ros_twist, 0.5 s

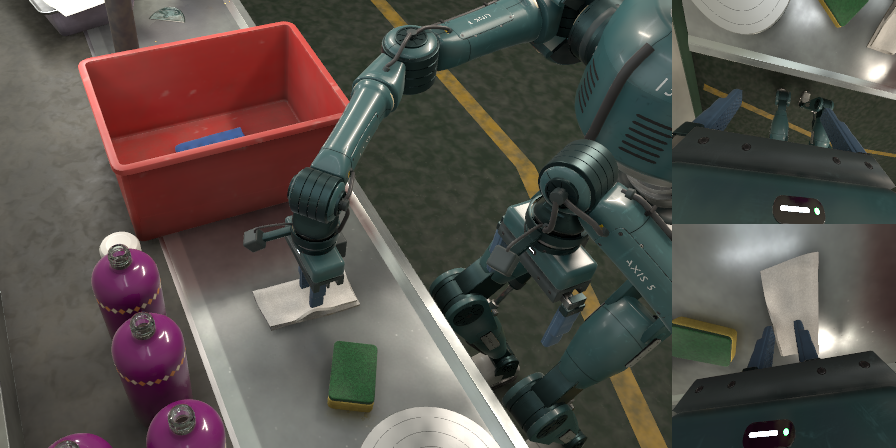R 591 -28 51, 0 0 -100, 0 -100 0, 28. L 407 194 223, 0 0 -100, 0 -100 0, 110. Camera 861 534 898, -32 -59 -74, -91 41 6

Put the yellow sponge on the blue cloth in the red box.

right_twist: {linear: {x: -0.013, y: 0.120, z: 0.067}, angular: {x: 0.02, y: -0.25, z: -0.40}}
right_gripper: {position: 0.068}
left_twist: {linear: {x: 0.000, y: 0.000, z: 0.000}, angular: {x: 0.00, y: 0.00, z: 0.00}}
left_gripper: {position: 0.110}
